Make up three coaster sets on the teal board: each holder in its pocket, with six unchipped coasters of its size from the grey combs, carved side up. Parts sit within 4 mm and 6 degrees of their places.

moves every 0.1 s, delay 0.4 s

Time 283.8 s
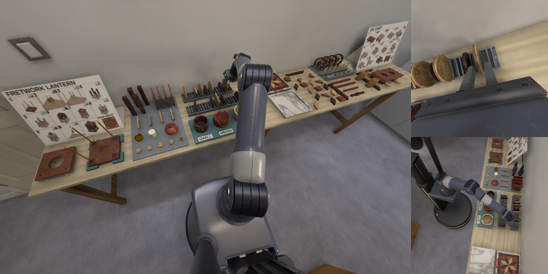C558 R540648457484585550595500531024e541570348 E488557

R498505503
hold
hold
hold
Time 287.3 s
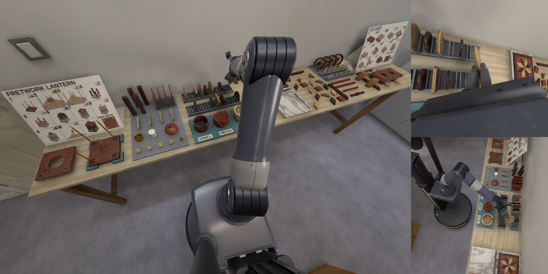C558 R544627436509570570564442550008e535541323 E488557

R510503475505489488500
R509504475506488489500
R508505473506487490500
R509505472506487490500
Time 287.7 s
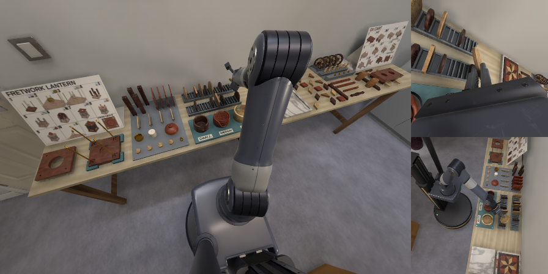C558 R547628426509562578543427554008e537536316 E488557

R512505471507487491500
R513506469507486492500
R513506468507486492500
R513508468508486493500
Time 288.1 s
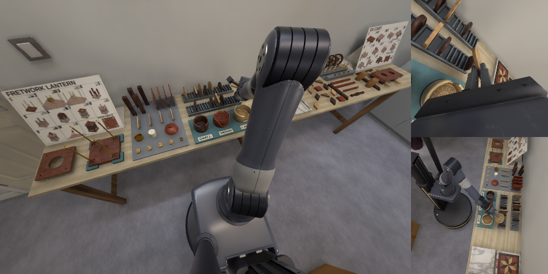C558 R551630414503554584520417553008e540534311 E488557

R513512471508485495500
R511519478508485498500
R508524485508486500500
R505523490506489501500
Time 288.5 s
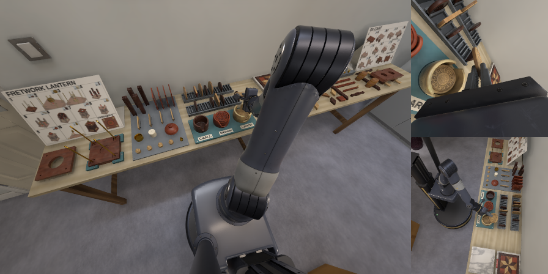C557 R557633401490545589499411545008e548533309 E488557

R503518493503494501500
R501510496502497501500
R500503498501499500500
hold
